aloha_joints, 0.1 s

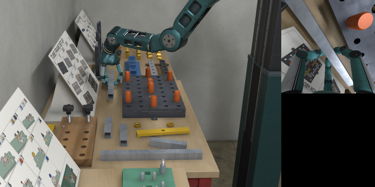R joints 31 27 66 -21 -58 -146, 501 -293 9, 1 0 -100, -51 86 0, 26, tips 0 -19 150, 23 14 153, -15 9 150. Torso joints 776. Base. Camera 425 1305 599, -4 -93 -37, -100 4 1
[0.544, 0.466, 1.155, -0.364, -1.008, -2.551, 0.17, 0.000, -0.019, 0.150, 0.023, 0.014, 0.153, -0.015, 0.009, 0.150, 0.776, 0.000, 0.000, 0.000]

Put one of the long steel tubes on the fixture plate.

[0.540, 0.448, 1.270, -0.348, -1.112, -2.591, 0.07, 0.000, -0.009, 0.145, 0.000, 0.001, 0.141, -0.001, 0.000, 0.141, 0.777, 0.000, 0.000, 0.000]
